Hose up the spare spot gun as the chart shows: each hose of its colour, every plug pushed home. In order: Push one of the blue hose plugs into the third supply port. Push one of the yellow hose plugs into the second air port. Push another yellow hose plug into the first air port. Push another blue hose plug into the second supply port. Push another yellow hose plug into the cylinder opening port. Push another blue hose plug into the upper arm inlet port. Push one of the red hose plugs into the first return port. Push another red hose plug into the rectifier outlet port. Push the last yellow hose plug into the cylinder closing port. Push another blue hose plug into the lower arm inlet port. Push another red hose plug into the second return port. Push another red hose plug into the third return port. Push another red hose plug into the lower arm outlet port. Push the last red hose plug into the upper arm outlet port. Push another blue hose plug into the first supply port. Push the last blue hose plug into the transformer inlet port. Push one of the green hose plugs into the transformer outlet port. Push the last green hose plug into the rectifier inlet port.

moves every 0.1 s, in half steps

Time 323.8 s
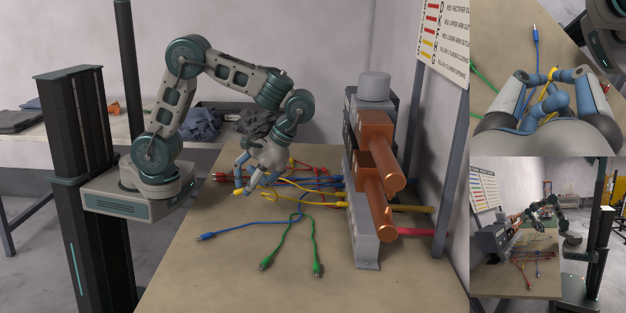C522 R506618490455588512528501596001t500487657i524500656m500507655r523500598e472534496

R492468526499556487500t500511497i490500498e467474520
R495464537498564492500e479482532
R500462547500568496500e493490536
R499462551502570499500t500502499i501500500e504496533
R498462554503570501500t500503498e507498534
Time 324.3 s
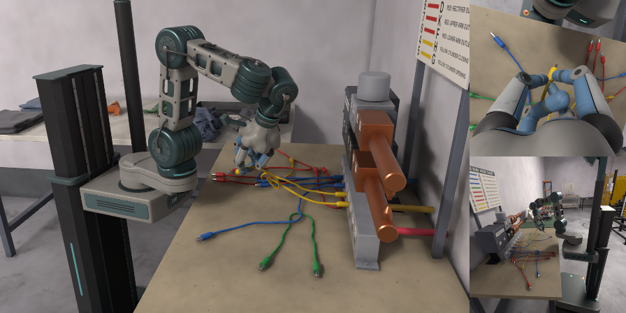C522 R506608502474591531577501564001t500489658i525500658m500509656r523500598e466529505

R500464553504570500500t500505497i501500500
R499466551504566500500t500507497
R500466548505564502500t500509496i499500500e468496517
R505466548504564503500t500510495i498500500e448498502
R512466550503566501500e439500506
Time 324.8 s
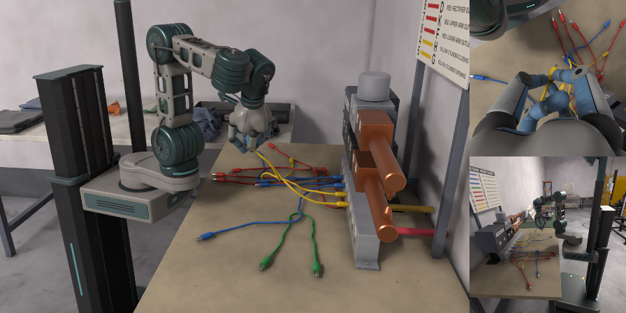C522 R507598515496591541600501508001t500489658i525500658m500509656r523500598e459528512

R524464551504568500500e439504515
R537466551504570500500e442504514
R547466549504570498500e446508516
R551466547502570499500e454510530
R552466551501570497500
